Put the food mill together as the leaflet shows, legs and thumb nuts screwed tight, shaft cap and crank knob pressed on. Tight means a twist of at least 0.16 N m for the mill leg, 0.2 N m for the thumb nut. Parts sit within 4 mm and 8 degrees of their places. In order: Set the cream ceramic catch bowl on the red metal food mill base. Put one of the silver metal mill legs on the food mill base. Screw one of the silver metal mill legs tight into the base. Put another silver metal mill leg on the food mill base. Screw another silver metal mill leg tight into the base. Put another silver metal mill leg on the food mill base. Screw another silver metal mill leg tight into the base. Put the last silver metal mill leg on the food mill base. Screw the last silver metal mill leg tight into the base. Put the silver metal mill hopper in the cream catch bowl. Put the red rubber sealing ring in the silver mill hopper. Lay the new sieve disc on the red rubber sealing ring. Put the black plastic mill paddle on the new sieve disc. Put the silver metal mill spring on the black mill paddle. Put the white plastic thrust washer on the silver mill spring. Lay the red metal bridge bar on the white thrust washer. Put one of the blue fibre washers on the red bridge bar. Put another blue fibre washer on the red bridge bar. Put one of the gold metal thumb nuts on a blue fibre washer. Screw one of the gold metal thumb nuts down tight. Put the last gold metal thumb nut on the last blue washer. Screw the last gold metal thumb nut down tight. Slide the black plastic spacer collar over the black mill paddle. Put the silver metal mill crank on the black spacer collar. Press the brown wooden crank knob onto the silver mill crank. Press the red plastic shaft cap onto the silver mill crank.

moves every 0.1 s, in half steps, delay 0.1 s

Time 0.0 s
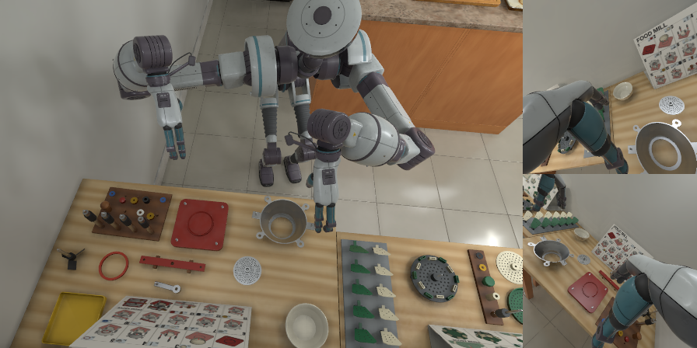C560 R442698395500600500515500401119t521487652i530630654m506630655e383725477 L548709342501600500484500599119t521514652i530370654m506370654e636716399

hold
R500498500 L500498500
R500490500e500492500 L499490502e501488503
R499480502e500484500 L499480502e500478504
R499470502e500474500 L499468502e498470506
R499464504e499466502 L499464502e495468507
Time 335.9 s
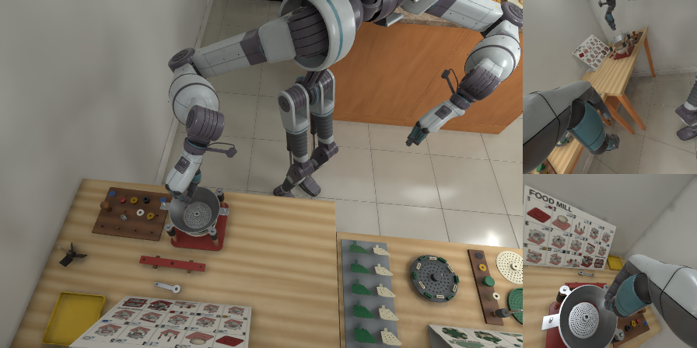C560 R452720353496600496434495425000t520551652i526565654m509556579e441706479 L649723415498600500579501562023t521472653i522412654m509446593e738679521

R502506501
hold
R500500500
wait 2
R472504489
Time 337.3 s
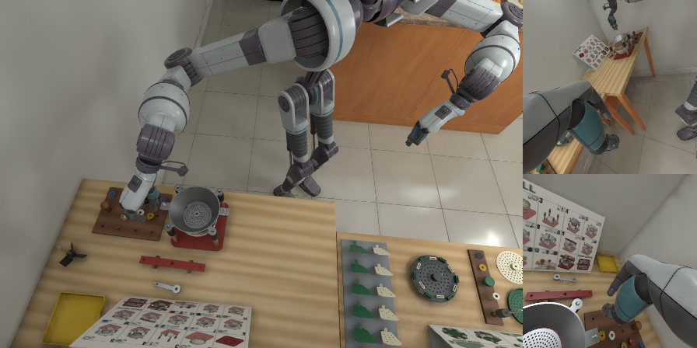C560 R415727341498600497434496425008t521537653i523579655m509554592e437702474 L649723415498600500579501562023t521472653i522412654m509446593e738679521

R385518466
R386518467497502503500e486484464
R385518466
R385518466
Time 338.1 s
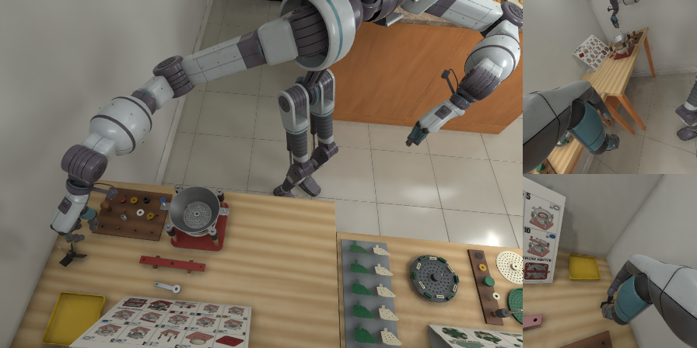C560 R369734328498600497434496425009t521537653i523579655m509555593e432695454 L649723415498600500579501562023t521472653i522412654m509446593e738678521

R390518468
R402514471499502504500
R420512475
R442508484
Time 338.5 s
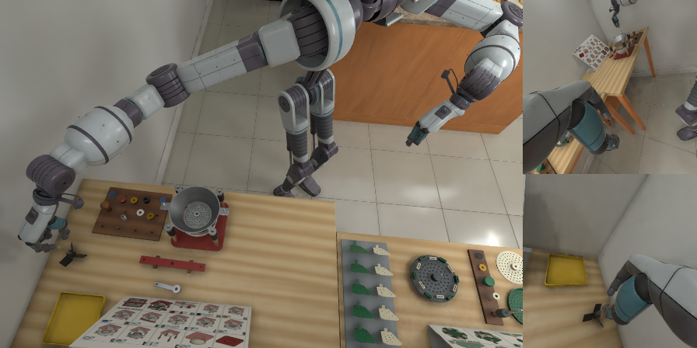C560 R349738322497600497434496425009t521537653i523579655m509555593e431690438 L649723415498600500579501562023t521472653i522412654m509446593e738678521

R463504490
R482502495499502502500
hold
hold
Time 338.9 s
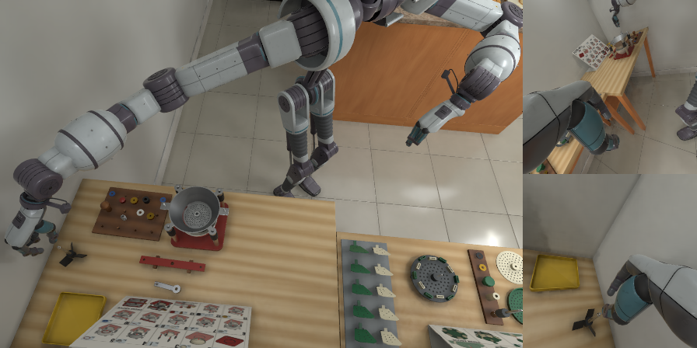C560 R345738321497600497433495426009t521537653i523579655m509555593e431688434 L649723415498600500579501562023t521472653i522412654m509446593e738678521

hold
hold
R501520509
R502540516
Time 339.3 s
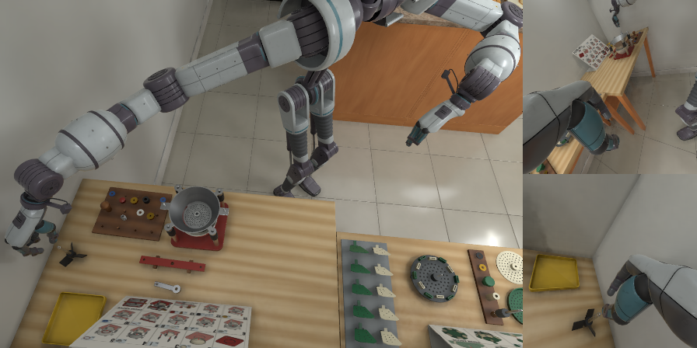C560 R345739321496600496433495426009t521537653i523579655m509555593e431689434 L649723415498600500579501562023t521472653i522412654m509446593e738678521

R503554520500502500500
R503554514497502501500e505520519
R503554510e506520511
R500550504
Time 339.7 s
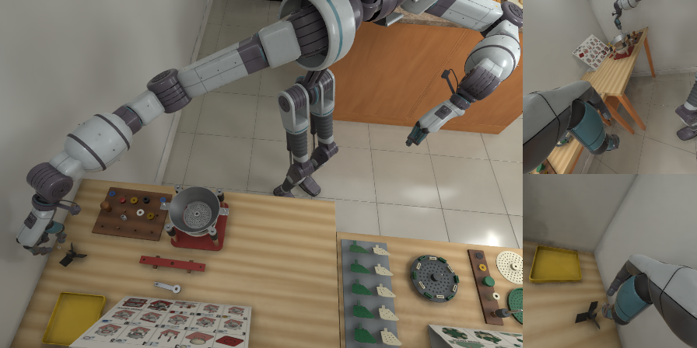C560 R345750325496600496432494427009t521537653i523579655m509555593e432693438 L649723415498600500579501562023t521472653i522412654m509446593e738678521

R500536500
R501524498
R500512500
hold
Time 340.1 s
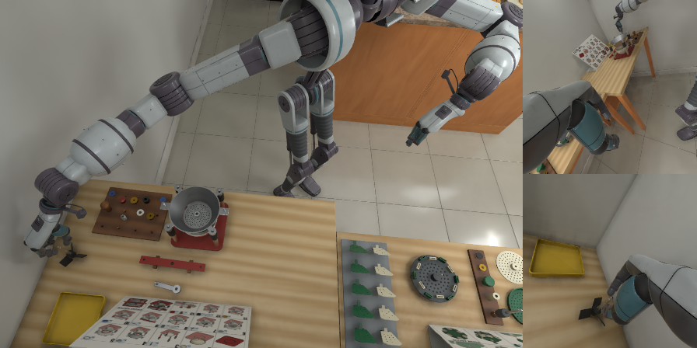C560 R345756324496600496432494426009t521537653i523579655m509555593e433695436 L649723415498600500579501562023t521472653i522412654m509446593e738679521

hold
hold
hold
R503500499t500503500i500498500
R503500499501500498500t500505500i501496500
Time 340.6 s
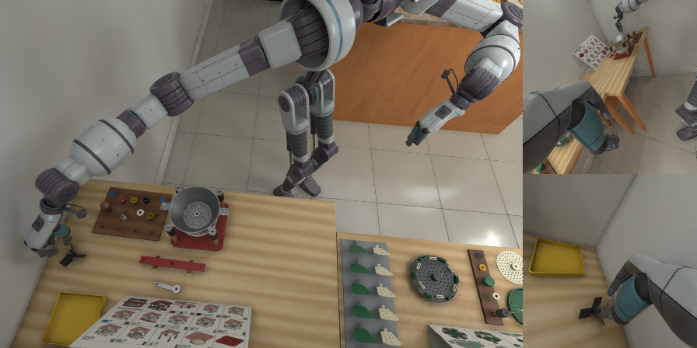C560 R346756325496600496432494426009t521537653i523579655m509555593e433696437 L649723415498600500579501562023t521472653i522412654m509446593e738679521

R503500499
Rt500504500i501496500
Rt500504500i500496500
hold
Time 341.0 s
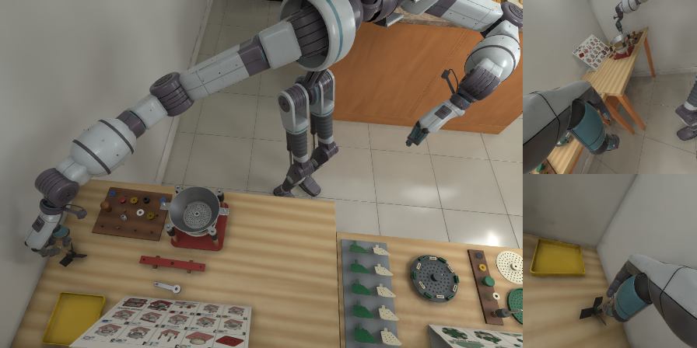C560 R346756324497600496432495426001t522543653i524574655m509555593e433695436 L649723415498600500579501562023t521472653i522412654m509446593e738679521

Rt500504500i500496500
Rt500504500i501496500
Ri500498500
Rt500502499i500497499
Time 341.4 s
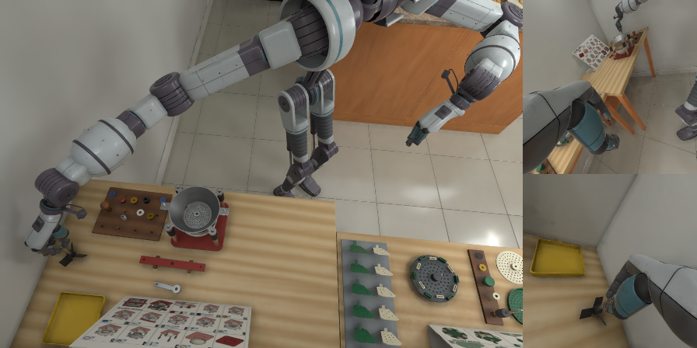C560 R346756324497600496432495426000t522546653i524572655m509555593e433695436 L649723415498600500579501562023t521472653i522412654m509446593e738679521

R500500500t500507497i501492497m500500497
R500496500t501512495i502487495m500499496
R500488500t501513496
R500476500i502488496m500500496
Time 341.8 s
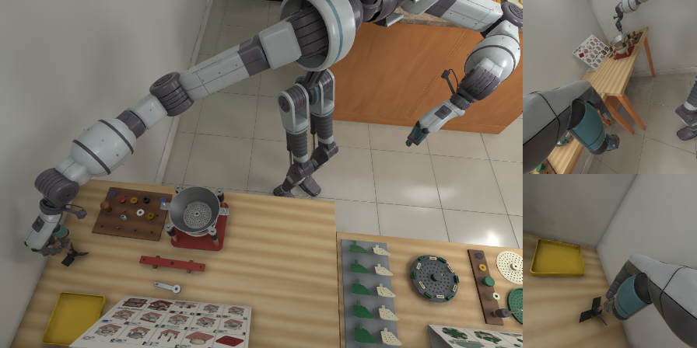C560 R346755324497600496432495426000t521547652i525570654m509554589e433695436 L649723415498600500579501562023t521472653i522412654m509446593e738679521

R502464501m500500496
R513446501500496500500t504510497i502491497m500500496
R529430503500492500500t504510497i502491497m500500496
R553424508500484500500t502509497i501492497m500500496
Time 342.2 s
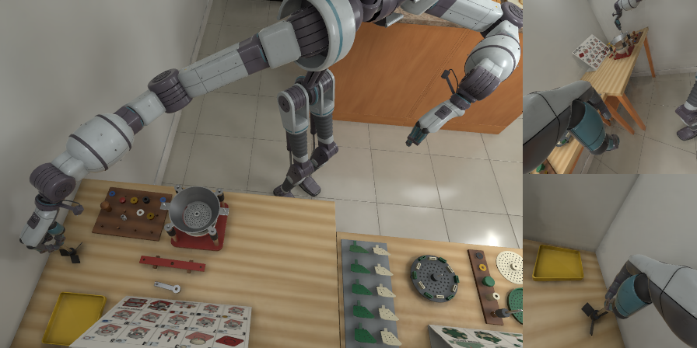C560 R348745324497600496434495425000t521551652i526566653m509554585e432693440 L649723415498600500579501562023t521472653i522412654m509446593e738679521

R571430510500478500500t500496502i499505502m500500508
R555456508503484499500t500500502i499501502
R525482503
Rt500503500i500496500
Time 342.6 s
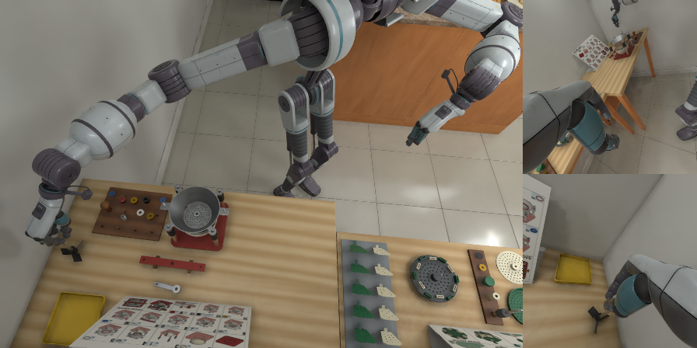C560 R358735326496600496442495419000t521549654i525568655m509554592e431692447 L650723415498600500579501562023t521472653i522412654m509446593e738679521

Rt501507498i501493498
Rt501512496i502488496m500500496
Rt502515495i503485495
Rt502515495i503485495
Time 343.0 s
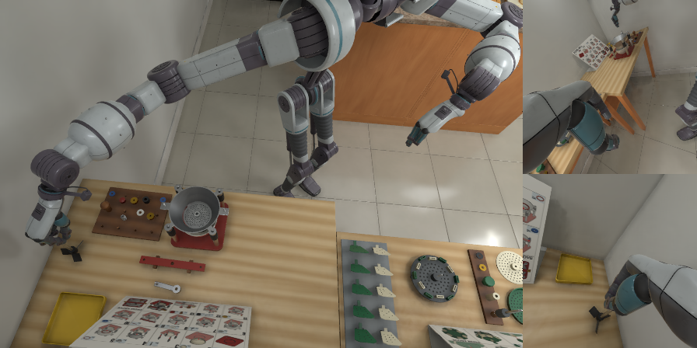C560 R358735326497600496442495419000t521551653i525566655m509554589e431692447 L649723415498600500579501562023t521472653i522412654m509446593e738679521

R486502503500498500500t502511496i502490496
R465510508500496500500t501499499i499501499m500500502
R451514511500496500500t500488500i498511500m500500504
R450514513497496501500t500486500i497514500
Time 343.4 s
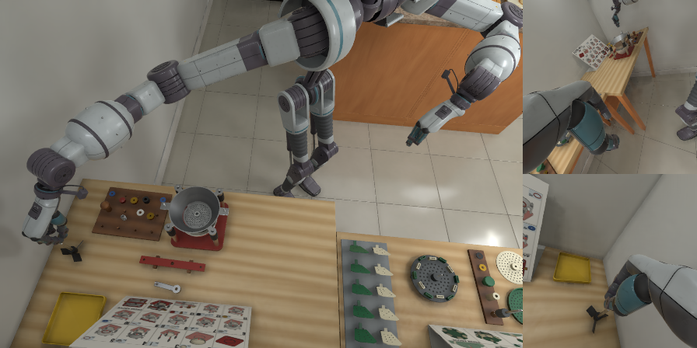C560 R352737327497600496444496418000t521549653i525568655m509554590e430691445 L649723415498600500579501562023t521472653i522412654m509446593e738679521

R460510510497496501500i498511500
R471506508
R486502503
hold
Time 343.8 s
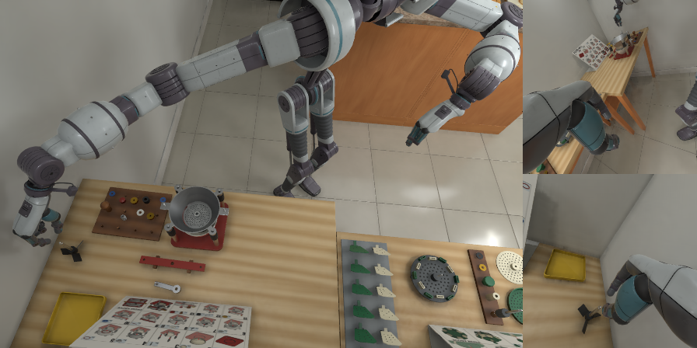C560 R346738329498600495445495417008t521537653i523579655m509554592e430690442 L649723415498600500579501562023t521472653i522412654m509446593e738679521

hold
hold
R494520498
R491540495
R491554495502498501500
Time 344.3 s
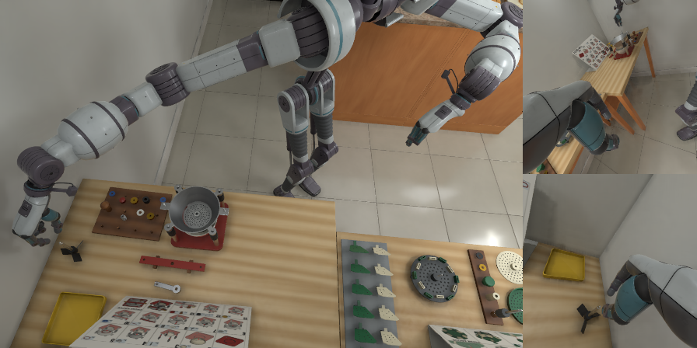C560 R346741329497600495445495417009t521537653i523579655m509554592e431691441 L649723415498600500579501562023t521472653i522412654m509446593e738679521

R493554495
R496552499
R498548499
R500534500
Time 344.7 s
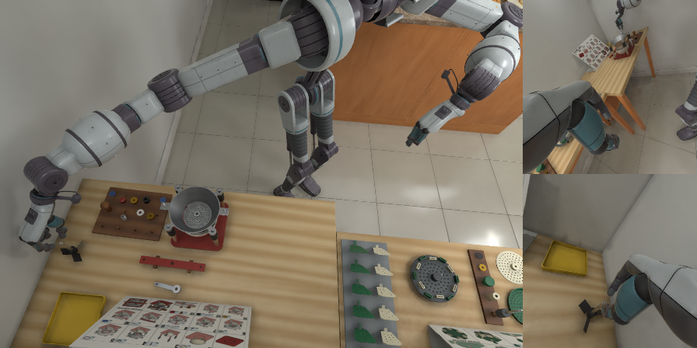C560 R345751328497600496446495416009t521537653i523579655m509554592e433694437 L649723415498600500579501562023t521472653i522412654m509446593e738679521

R500524500
R500510500
hold
hold
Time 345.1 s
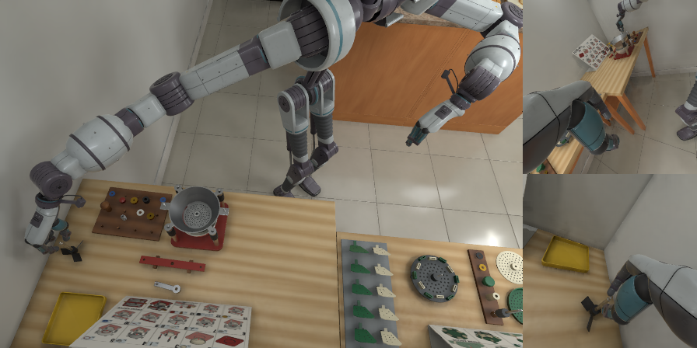C560 R345756328497600496446495416009t521537653i523579655m509554592e433695437 L649723415498600500579501562023t521472653i522412654m509446593e738679521

R502500501498502499500t500501500i500499500
R504500500t500505500i501496500
R504500500
Rt500504500i500496500
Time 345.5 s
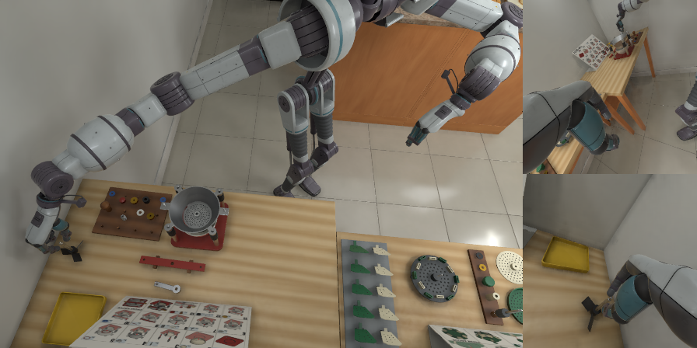C560 R345756328497600495445494416004t521541653i524576655m509554592e434696438 L649723415498600500579501562023t521472653i522412654m509446593e738679521

Rt500504500i500496500
Ri500496500
Rt500504500i501495500
Rt500504500i501495500
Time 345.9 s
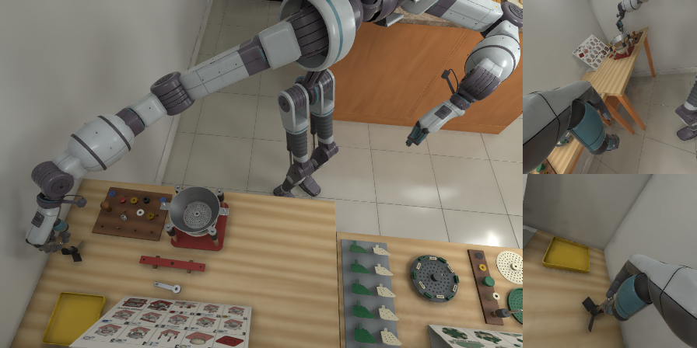C560 R345756328497600495445495416000t522544653i524572655m509554592e434696438 L649723415498600500579501562023t521472653i522412654m509446593e738679521

Rt500501500i500501500
Rt500504498i500495498
Rt501509497i502490496m500500496
R500496500t501513496i502486495
R500488500m500500496
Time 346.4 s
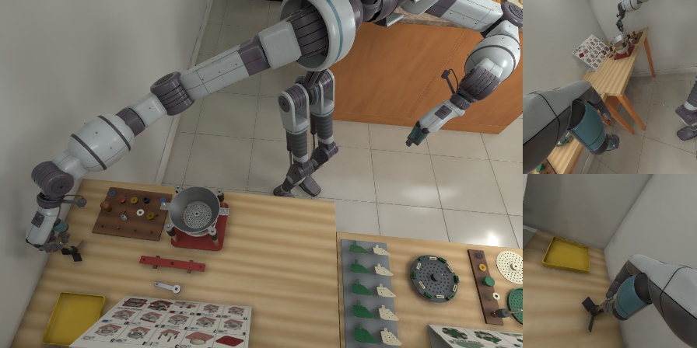C560 R345756328497600495445495416000t522546653i525570654m509554590e434696438 L649723415498600500579501562023t521472653i522412654m509446593e738679521

R500476500m500500496
R500462500m500500496
R511444500t502512496m500500496
R527424502m500500496
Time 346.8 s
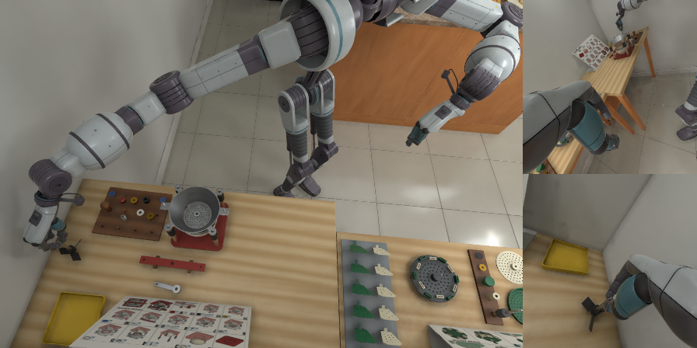C560 R345750328497600495445494417000t521546653i524570654m509554585e432694440 L649723415498600500579501562023t521472653i522412654m509446593e738679521

R548414504
R567412505500502500500m500500496
R583420507e493490557
R591426508501504498500e492486553
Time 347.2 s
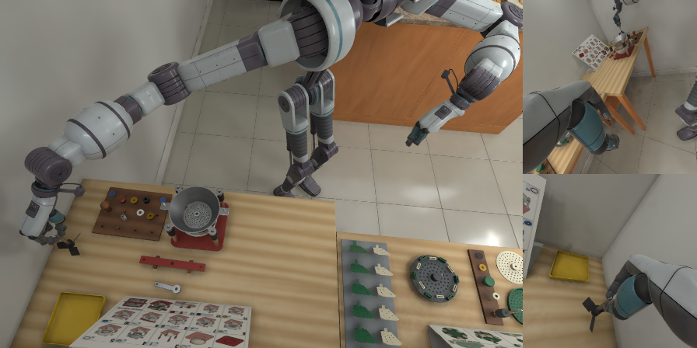C560 R355734328496600495444494417000t521547653i524570654m509554581e431692450 L649723415498600500579501562023t521472653i522412654m509446593e738679521

R595434509m500501498
R597440510501504498500
R601442509
R604448513501504496500
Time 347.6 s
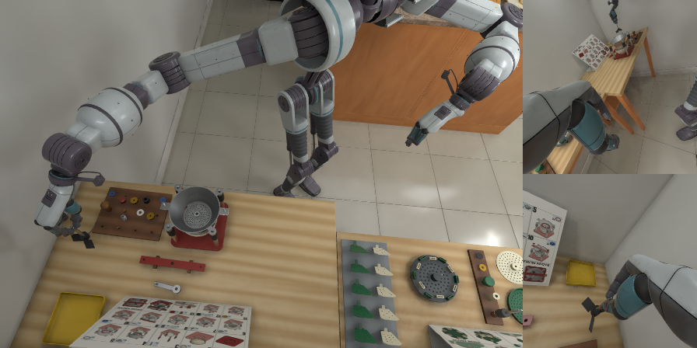C560 R374720330496600494442493419000t521547653i524570654m509555578e430691460 L649723415498600500579501562023t521472653i522412654m509446593e738679521

R606454513
R608458516503502497500
R609462517503502499500
R611468517501504498500
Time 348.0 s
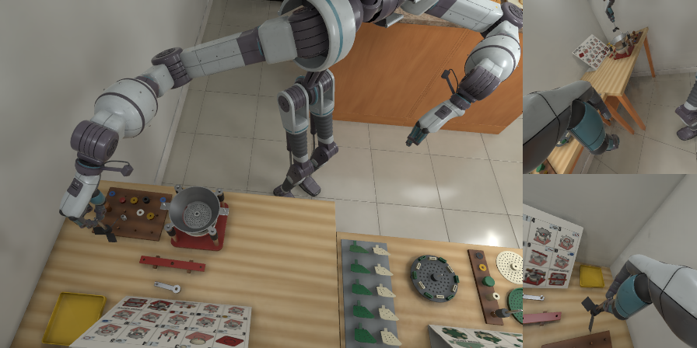C560 R395711333496600495440494420000t521547653i524570654m509555578e431692465 L649723415498600500579501562023t521472653i522412654m509446593e738679521

R613474518e502502516
R614480521503504497500
R614484523
R614494527503502499500
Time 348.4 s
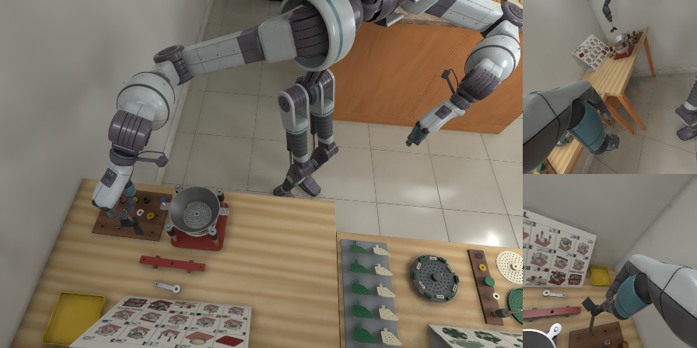C560 R417705337496600495438493422000t521547653i524570654m509555578e432693468 L649723415499600500579501562023t521472653i522412654m509446593e738678521

R613502529501502498500
R612512533501504498500e506510511
R603526538
R592542544503504499500
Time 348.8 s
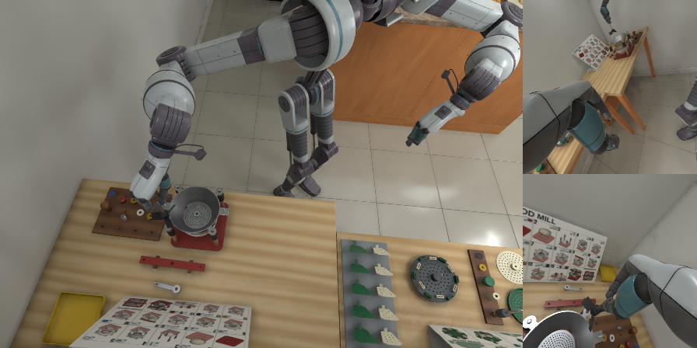C560 R439706343495600495436493423000t521547653i524570654m509555578e433695471 L649723415498600500579501562023t521472653i522412654m509446593e738679521

R571556545
R543562538501502496500
R518554531501502496500e519518540
R507538522
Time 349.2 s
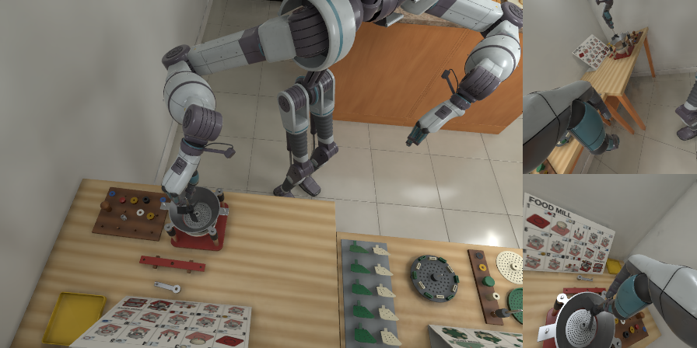C560 R452717351496600495435494425000t521547653i524570654m509555578e438701479 L649723415498600500579501562023t521472653i522412654m509446593e738679521

R502522511
hold
R500502500
hold
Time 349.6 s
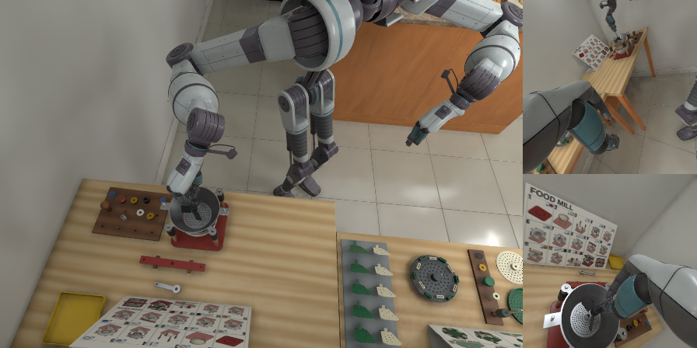C560 R452721353497600496434494425000t521547653i524570654m509555578e439701481 L649723415498600500579501562023t521472653i522412654m509446593e738679521

hold
R502514501500504500500
R504528500500508500500
R504530500500508500500
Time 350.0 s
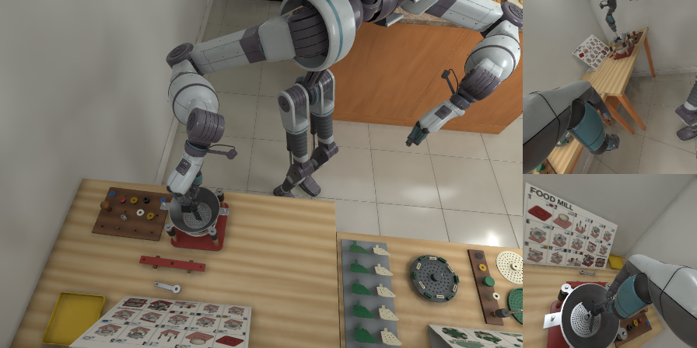C560 R452722353497600496433495426000t521547653i524570654m509555578e439703481 L649723415498600500579501562023t521472653i522412654m509446593e738679521

R503520499
R502510501500502500500
hold
hold
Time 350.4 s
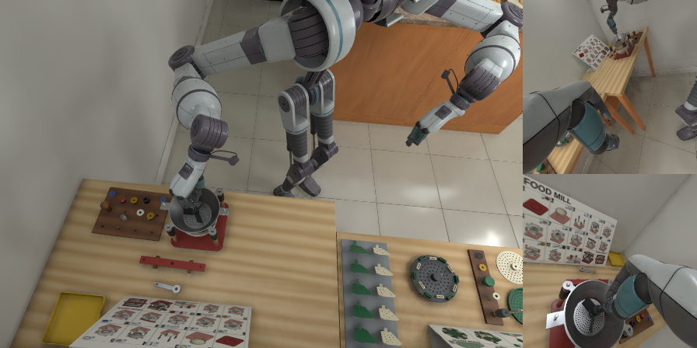C560 R453726353497600496431495428000t521547653i524570654m509555578e440704481 L649723415498600500579501562023t521472653i522412654m509446593e738679521

hold
R498502499
R498506499499500502500
R497510501
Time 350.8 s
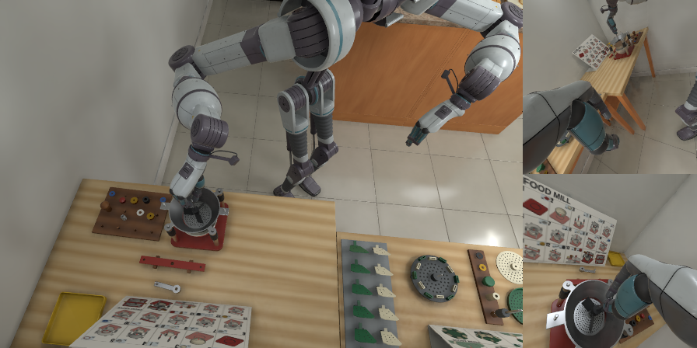C560 R453727353496600496431494428000t521547653i524570654m509555578e440704481 L649723415498600500579501562023t521472653i522412654m509446593e738679521

R499512502
R502512501
R500510500
R500510500
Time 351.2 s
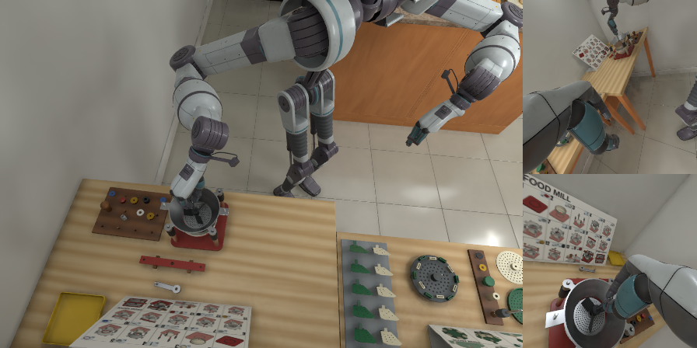C560 R453729353496600495431494428000t521547653i524570654m509555578e441705482 L649723415498600500579501562023t521472653i522412654m509446593e738679521

R500510500t503512496i502488496
R500512500e499496504
R500512500e499496502
R500500500
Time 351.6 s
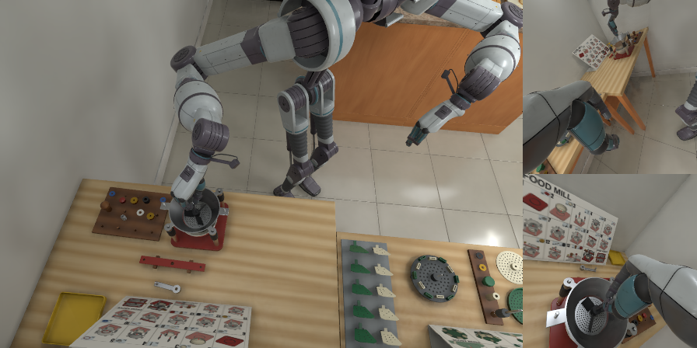C560 R453731353496600495431494428000t522547653i524570654m509555578e441705483 L649723415498600500579501562023t521472653i522412654m509446593e738678521

hold
R498500499
hold
hold
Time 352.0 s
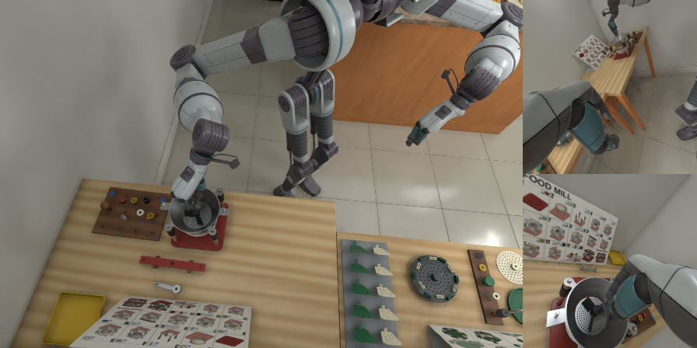C560 R453731353496600495431494428000t522547653i524570655m509555578e441705483 L649723415498600500579501562023t521472653i522412654m509446593e738679521

hold
Rt502511496
Rt501505498i501494498
Rt500501500i500501500
Rt500499500
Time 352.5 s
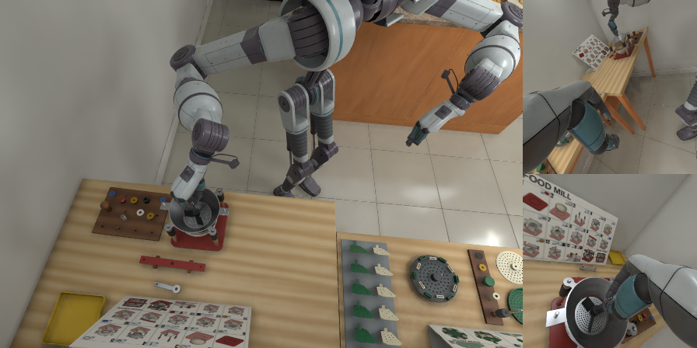C560 R453731353496600495431494428000t522545653i524572655m509555578e441705483 L649723415498600500579501562023t521472653i522412654m509446593e738679521

Ri500501500
Rt500499500i500501500
Rt501499500
Rt500495500i499505500m500500502
Rt500491500i499508500m500499506
Ri499507500m500499505
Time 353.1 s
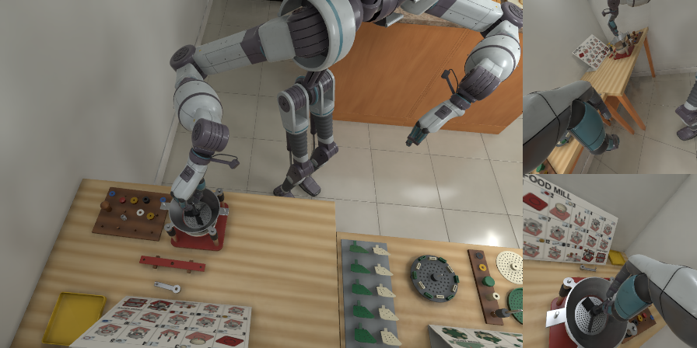C560 R453731353496600495431494428004t522540653i524576655m509555581e441705483 L649723415498600500579501562023t521472653i522412654m509446593e738679521

Rm500499509
Rm500500505
Rm500501505
R500486500m500500503
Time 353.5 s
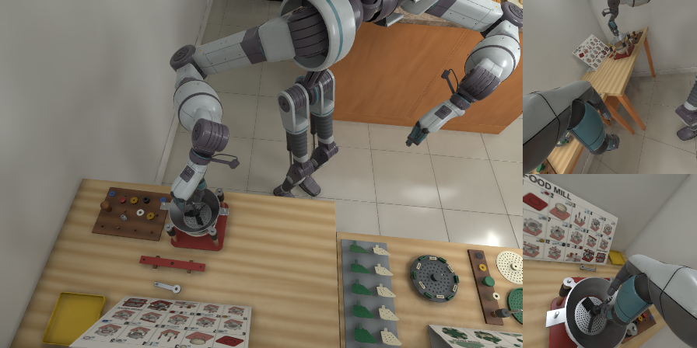C560 R453731353496600495431494428011t522536653i523580655m509554588e441705483 L649723415498600500579501562023t521472653i522412654m509446593e738679521

R500464500m500500503
R500448500m499500503
R502446501
R502458501
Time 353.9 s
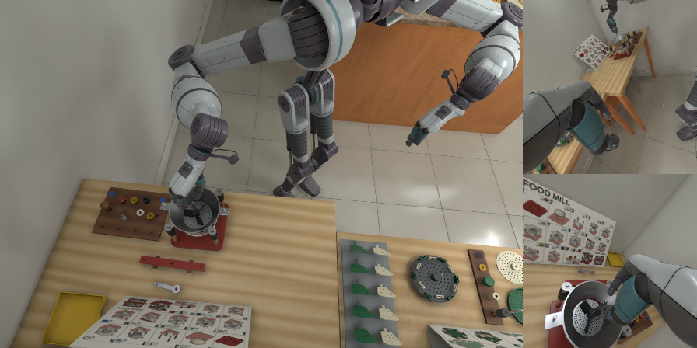C560 R453722353496600495431494428011t522536653i523580655m508554592e439703480 L649723415498600500579501562023t521472653i522412654m509446593e738679521

R500472500m500500501
R498486499
hold
hold
